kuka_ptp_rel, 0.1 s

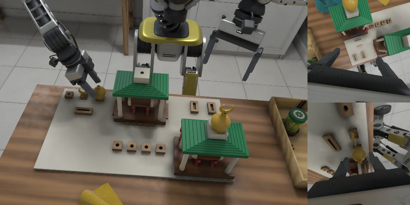R joints 71 84 -88 121 -78 62 -61, 329 -274 71, 0 42 -91, -100 0 0, 61. L joints 109 50 -89 125 -85 82 -134, 395 129 258, 30 -17 -94, -50 -87 0, 110. Torso joints 375. Base. Camera 925 -79 701, -65 2 -76, -4 100 6

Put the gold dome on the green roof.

R: PTP_REL {A1 -0.64, A2 -0.73, A3 -0.38, A4 -0.25, A5 -0.76, A6 -0.90, A7 0.38}
R: GRIP(58.5)
